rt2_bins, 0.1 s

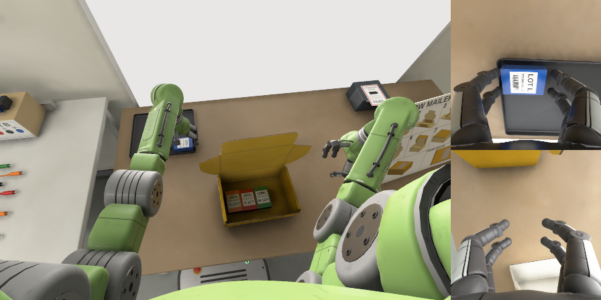R 370 -412 849, 0 17 -99, 100 1 0, 53, tips 18 -34 147, 18 35 146, -18 35 146, -18 -35 147. L 575 100 770, 0 0 -100, 0 100 0, 82, tips 19 49 147, 18 -49 147, -18 -50 147, -18 49 147. Base. Camera 99 -10 1508, 49 -7 -87, -13 -99 0

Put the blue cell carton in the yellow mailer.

0 128 128 128 128 128 128 148 128 128 128 128 128 128 128 128 128 128 128 128 128 130 127 128 128 128 136 128 120 128 128 139 127 128 139 127 128 116 127 128 128 128
